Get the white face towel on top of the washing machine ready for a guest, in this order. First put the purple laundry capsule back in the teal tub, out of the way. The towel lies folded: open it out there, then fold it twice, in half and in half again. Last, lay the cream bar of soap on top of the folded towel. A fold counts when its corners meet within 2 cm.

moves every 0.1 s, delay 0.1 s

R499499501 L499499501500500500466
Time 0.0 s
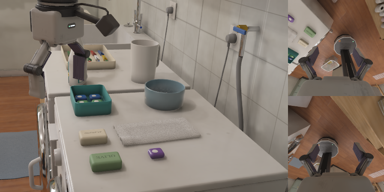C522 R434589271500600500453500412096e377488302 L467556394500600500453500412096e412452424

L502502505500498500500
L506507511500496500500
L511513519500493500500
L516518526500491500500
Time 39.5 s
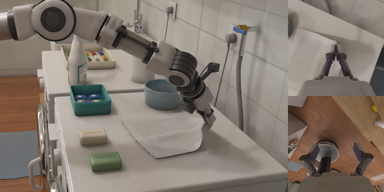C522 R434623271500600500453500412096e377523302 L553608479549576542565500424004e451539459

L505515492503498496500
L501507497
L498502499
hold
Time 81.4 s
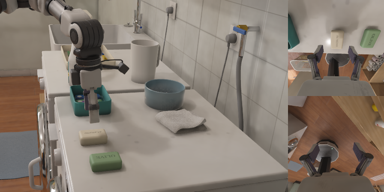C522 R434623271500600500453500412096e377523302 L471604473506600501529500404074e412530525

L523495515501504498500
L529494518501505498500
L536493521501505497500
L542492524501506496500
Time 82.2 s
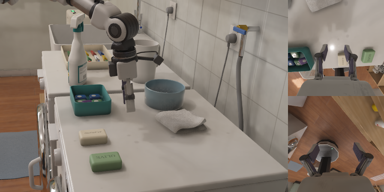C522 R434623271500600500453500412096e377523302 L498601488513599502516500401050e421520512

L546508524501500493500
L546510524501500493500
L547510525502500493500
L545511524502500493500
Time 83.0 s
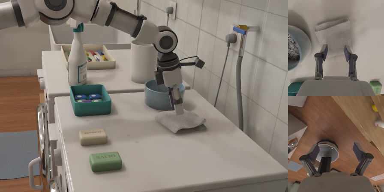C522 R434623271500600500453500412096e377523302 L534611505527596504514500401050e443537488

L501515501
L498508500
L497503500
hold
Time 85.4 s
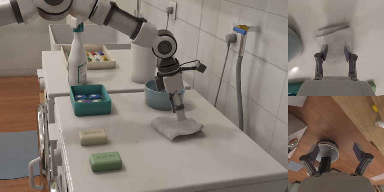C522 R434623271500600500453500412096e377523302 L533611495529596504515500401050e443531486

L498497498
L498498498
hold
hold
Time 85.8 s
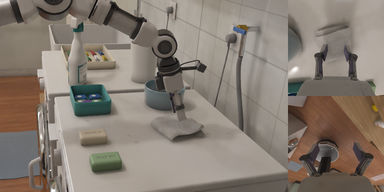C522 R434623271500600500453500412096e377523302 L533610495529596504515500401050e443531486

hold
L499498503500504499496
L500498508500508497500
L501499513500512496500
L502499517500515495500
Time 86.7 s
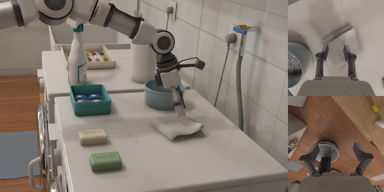C522 R434623271500600500453500412096e377523302 L536611504536593494485499401046e441536492

L500498510500511497500
L500499507500507498500
L499499503500504498500
hold
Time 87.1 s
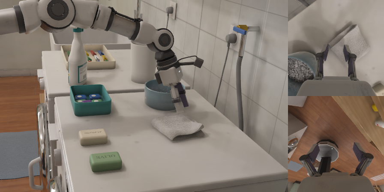C522 R434623271500600500453500412096e377523302 L537611509539591487469500405046e442542493

hold
hold
L496504499500499501500
L496510499
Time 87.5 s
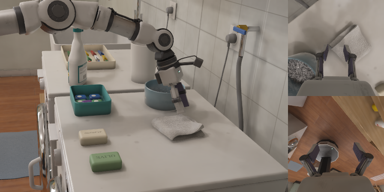C522 R434623271500600500453500412096e377523302 L537611509540591487467500405046e442542494

L497512499
L497510499
L497506499
L497503499
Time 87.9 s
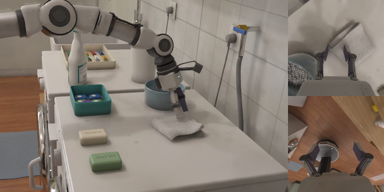C522 R434623271500600500453500412096e377523302 L537616509539591487468500405046e443545493

hold
L497499499
hold
hold
L497498499500500500460
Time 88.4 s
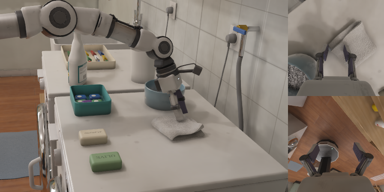C522 R434623271500600500453500412096e377523302 L537617509539591487468500405046e443545493

L497498499500500500460
L498499499500500500460
L498499500500500500490
L497499499500500500495
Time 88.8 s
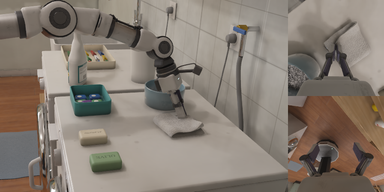C522 R434623271500600500453500412096e377523302 L537617509539591487468500405005e443546493

L497498499
hold
hold
hold
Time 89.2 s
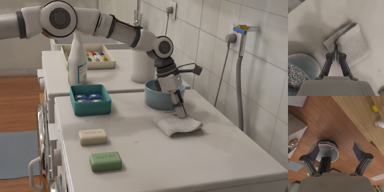C522 R434623271500600500453500412096e377523302 L537617509539591487468500405004e443546493

hold
L500497500500500498500
L502495501500500496500
L504494502499500493500
L505493502498500492500
L505493502498501492500
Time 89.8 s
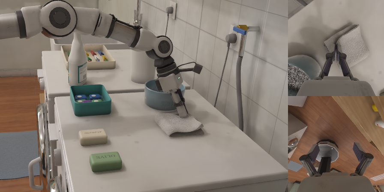C522 R434623271500600500453500412096e377523302 L539616509543589486468500405004e443545494

L504493501498500494500
L501495500499500496500
hold
hold
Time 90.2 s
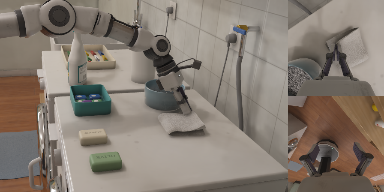C522 R434623271500600500453500412096e377523302 L541614510550585483468500405004e442545495

hold
L497498499500500500532
hold
hold
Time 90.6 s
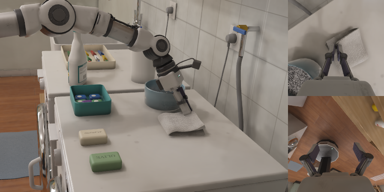C522 R434623271500600500453500412096e377523302 L541614510550585483468500405014e441545496

hold
L498498500
hold
hold
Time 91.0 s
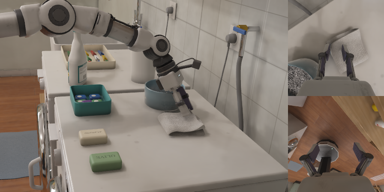C522 R434623271500600500453500412096e377523302 L541614510550585483468500405036e442545495

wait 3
L497498498
hold
hold
L497498499
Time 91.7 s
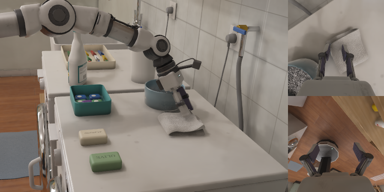C522 R434623271500600500453500412096e377523302 L541614510550585483467500405036e442545495

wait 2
L499490501499500496539
L500482502497499492500
L490477498497497492500
L478477490497495496500
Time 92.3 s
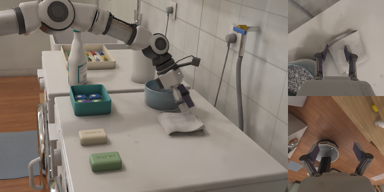C522 R434624271500600500453500412096e377523302 L542611511554582482468500405063e440542498

L468479481498492503500
L464483478499489510500
L460486477500487514500
L455488476500487515500
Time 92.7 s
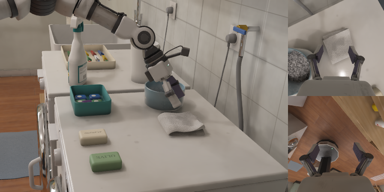C522 R434623271500600500453500412096e377523302 L532604505555582485478497402075e428531510

L451490475500487515500
L448492474500487515500
L448495474500487514500
L448498474500488513500
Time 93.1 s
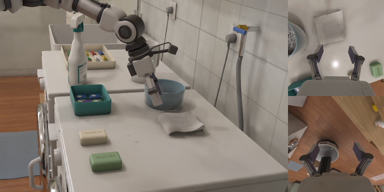C522 R434623271500600500453500412096e377523302 L514600495540591494497495400075e418527518

L449502474500490513500
L449504474500490513500
L449506474500490512500
L450507475500490512500
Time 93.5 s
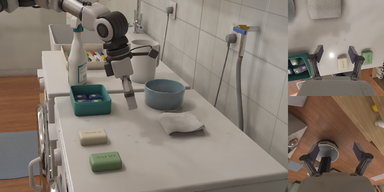C522 R434623271500600500453500412096e377524302 L495600484526596499512496401075e413529523

L454508477500492511500
L460508481500493510500
L468506485500494508500
L476505490500495507500
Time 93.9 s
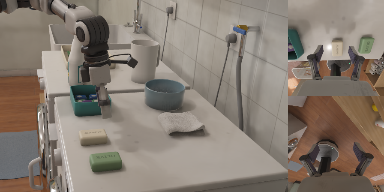C522 R434623271500600500453500412096e377524302 L477603475514599502524498403075e412530525

L484503495500497505500
L491501498
hold
hold
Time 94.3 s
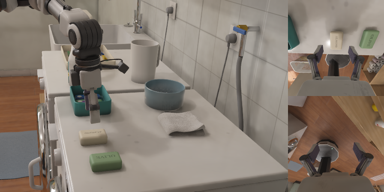C522 R434623271500600500453500412096e377524302 L471604472508600503529500404075e412529524

hold
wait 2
L499499501
L499499502
hold
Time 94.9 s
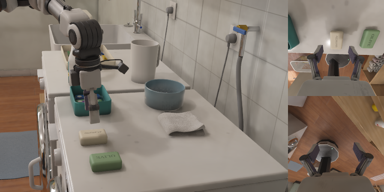C522 R434623271500600500453500412096e377523302 L471604472508600502529500404075e412529524

L498499501
hold
hold
L499507500501500497500
L499515500501500495500
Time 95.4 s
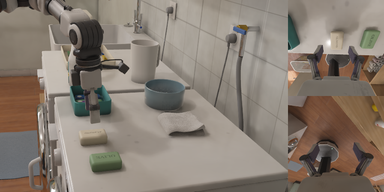C522 R434623271500600500453500412096e377524302 L471604473507600502529500404075e412529524

L499524501502500492500
L500527501503500491500
L499525501503500491500
L499519501502500493500
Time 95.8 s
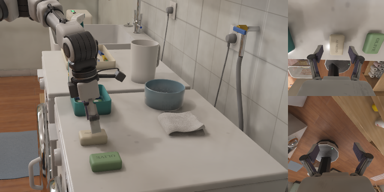C522 R434623271500600500453500412096e377524302 L472613473517598505529500404075e412538527

L498512500501500495500
L498508501501500497500
L498503501501500498500
hold
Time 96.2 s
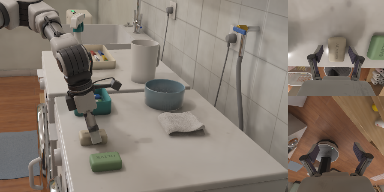C522 R434623271500600500453500412096e377524302 L472620473524597507529500404075e413545529

hold
hold
hold
L498499501500500500469
hold
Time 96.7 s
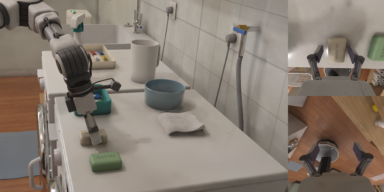C522 R434623271500600500453500412096e377524302 L472620473525597507529500404075e413545529

hold
hold
hold
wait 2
L497498501500500500490
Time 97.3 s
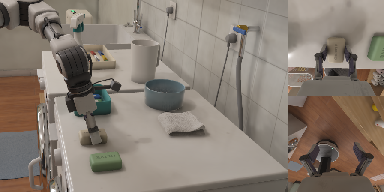C522 R434623271500600500453500412096e377524302 L472620473525597507529500404050e413545529

hold
hold
hold
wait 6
L500493502500500501500
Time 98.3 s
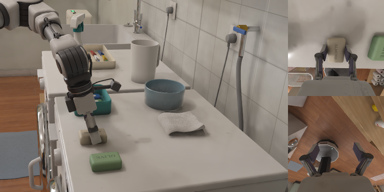C522 R434623271500600500453500412096e377524302 L472620473525597507529500404050e413545529

L504487504499499502500
L510480506499500503500
L517476509499500504500
L527475515
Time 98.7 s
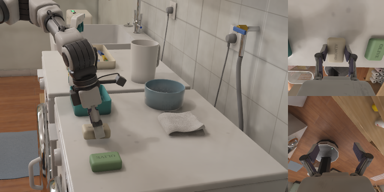C522 R434623271500600500453500412096e377524302 L476615474521598506529500404050e413540527

L536476519500502500500
L544479524500503498500
L547481526
L549484527501502497500
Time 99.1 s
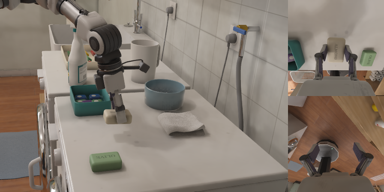C522 R434623271500600500453500412096e377523302 L491607482520598505527500404050e417525519

L549486527501503497500
L550490527502503496500
L551494528502503495500
L550497529502502495500
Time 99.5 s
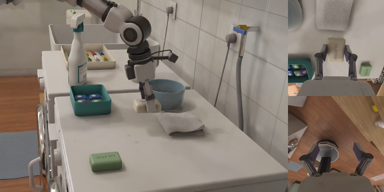C522 R434623271500600500453500412096e377523302 L512602492523597505523500403050e426519505

L550500529502502495500
L544506525502502495500
L537513520502502495500
L524519513501501496500
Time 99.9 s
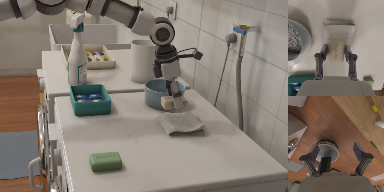C522 R434623271500600500453500412096e377523302 L532604502528596506520500402050e439528491

L512522507
L503518504
L498512502
L497504501
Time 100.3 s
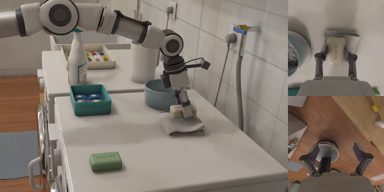C522 R434623271500600500453500412096e377523302 L539612505531595506519500402050e446542484

hold
hold
L496499499
hold
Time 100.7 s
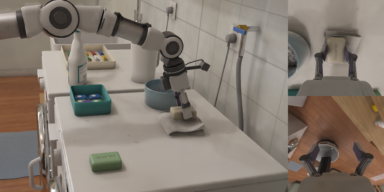C522 R434623271500600500453500412096e377523302 L539613505531595506519500402050e446543484

hold
L497499499
L497501498500501500500
L497502497
L496502497
